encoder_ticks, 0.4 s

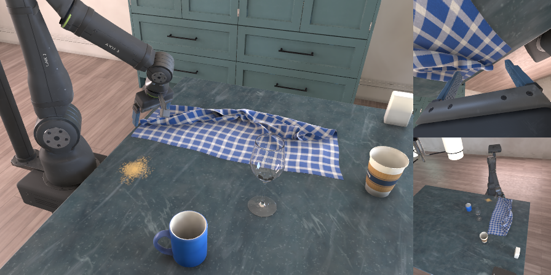R joints -34 6 123 24 64 51, 194 216 48, -36 20 -91, -50 -86 1, 100. Camera 722 -646 675, -29 76 -58, 94 35 -1
1661,2115,3447,2319,2781,2632,100

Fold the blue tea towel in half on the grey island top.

1690,2161,3322,2266,2835,2770,100
